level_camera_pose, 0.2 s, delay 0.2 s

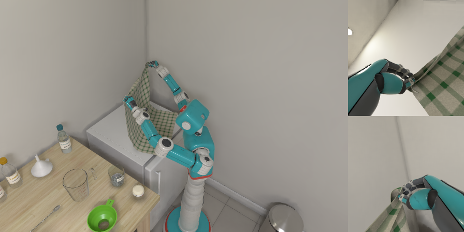R -121 908 1556, -87 31 38, 31 -24 92, 0, tips 10 28 81, 14 39 83, 3 39 82, -9 34 81, -18 35 72. L -221 909 1167, -68 29 67, 18 96 -23, 0, tips 12 -27 81, 14 -37 83, 3 -35 82, -9 -31 81, -18 -33 72. Camera 1322, 4 66 75, 100 -5 0
R470727639413531538531476592000t500500500i500500500m500500500r500500500l500500500 L445727542432529567518596477000t500500500i500500500m500500500r500500500l500500500

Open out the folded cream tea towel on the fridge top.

Rt500506497i499494498m500498499r500501500 L445727541t499493497i500505498m500502499
